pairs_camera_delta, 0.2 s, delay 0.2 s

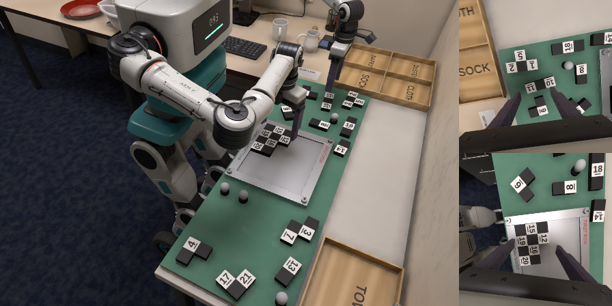R 156 -82 1055, 0 69 72, 74 49 -47, 110. L 379 -261 1207, 0 70 72, -49 63 -60, 77. Base. Camera 788, -1 -69 -72

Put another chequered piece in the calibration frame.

R: position x=-2 y=+4 z=-4 rotation rx=+0.1 ry=+1.4 rz=+1.5 | L: position x=+0 y=+0 z=+0 | base forward=+0 left=+0 turn_left=+0.0
